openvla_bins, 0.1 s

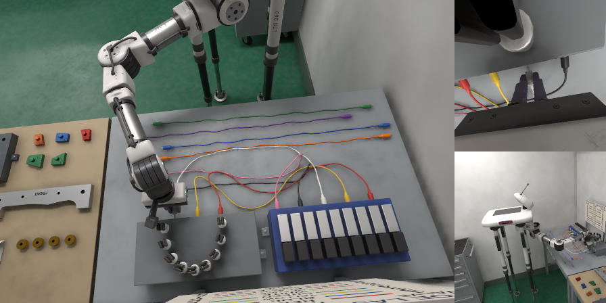R -157 169 779, 8 54 84, -99 10 2, 13. Base. Camera 824, -6 -39 -92

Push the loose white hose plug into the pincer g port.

128 131 127 128 128 128 0 128 128 128
